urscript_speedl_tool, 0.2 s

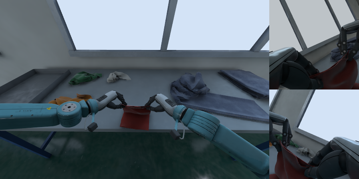R 67 351 288, -55 75 36, -27 -57 78, 0, tips 17 39 126, 21 52 126, 4 47 126. L -56 352 302, 59 76 27, -40 57 -72, 0, tips 15 -37 125, 22 -50 126, 3 -49 125. Base. Head 0 40. Camera 467, 0 64 77, 100 0 0

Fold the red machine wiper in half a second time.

speedl(in_tool([-0.013, 0.116, -0.051, 0.28, -0.08, 0.10]), a=5) # right
rq_move(254) # right
set_thumb([0.000, 0.000, 0.000]) # right
set_index([0.000, 0.000, 0.000]) # right
set_middle([0.000, 0.000, 0.000]) # right
speedl(in_tool([-0.016, -0.117, -0.051, -0.31, 0.04, 0.00]), a=5) # left
rq_move(254) # left
set_thumb([0.000, 0.000, 0.000]) # left
set_index([0.000, 0.000, 0.000]) # left
set_middle([0.000, 0.000, 0.000]) # left
set_base([0.000, 0.000, 0.00])
set_head([0.00, 0.00])
